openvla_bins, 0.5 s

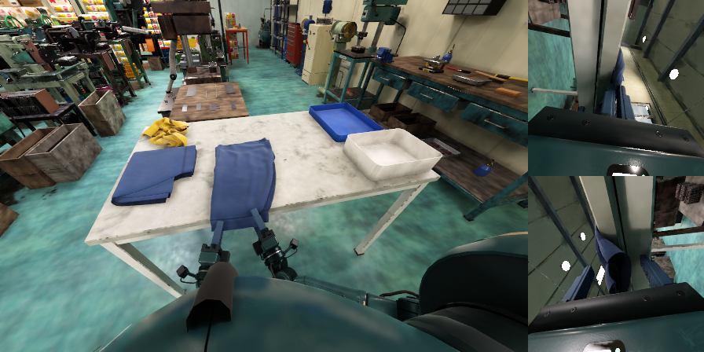R -32 144 607, -45 -76 47, -5 55 84, 82. L -140 160 563, 5 -78 62, 3 -62 -78, 5. Base. Head -12 44. Camera 509, 0 -72 -69

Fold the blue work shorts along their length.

128 124 122 128 128 128 199 128 128 128 128 128 128 0 128 128 128 128 128
